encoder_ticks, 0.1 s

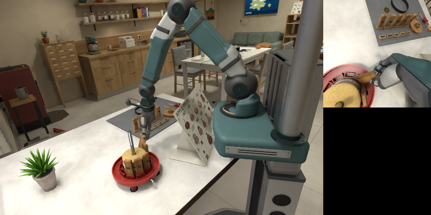R joints 8 32 124 20 78, 477 -24 138, 2 59 -81, 10 -80 -59, 8, tips 15 36 124, 24 59 125, 6 59 125. Torso joints 728. Base. Camera 153 719 656, 26 -87 -42, -96 -25 -9
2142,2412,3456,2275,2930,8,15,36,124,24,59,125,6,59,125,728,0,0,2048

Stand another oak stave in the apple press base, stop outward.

2141,2416,3455,2273,2932,0,15,41,123,23,56,124,6,56,124,728,0,0,2048
